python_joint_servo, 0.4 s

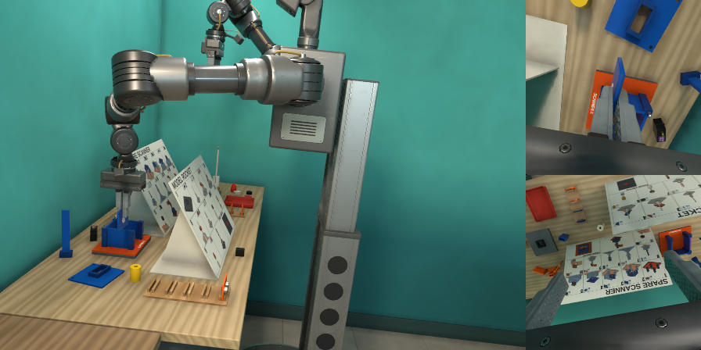R joints 136 27 -88 128 -81 46 -165, 354 -157 543, 0 0 -100, 0 100 0, 110. L joints 87 26 -111 94 -68 -4 68, 519 209 151, 0 0 -100, 100 0 0, 4. Torso joints 851. Base. Camera 120 1257 546, 2 -97 -23, -99 -4 10
right.servo_j([2.369, 0.476, -1.527, 2.231, -1.413, 0.805, -2.873])
right.gripper.move(0.110)
left.servo_j([1.515, 0.457, -1.933, 1.646, -1.189, -0.076, 1.183])
left.gripper.move(0.004)
torso.move(0.851)
base.move(0.000, 0.000, 0.000)

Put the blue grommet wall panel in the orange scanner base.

right.servo_j([2.366, 0.476, -1.527, 2.234, -1.411, 0.802, -2.870])
left.servo_j([1.494, 0.294, -1.908, 1.587, -1.211, -0.077, 1.291])
left.gripper.move(0.000)
torso.move(0.852)
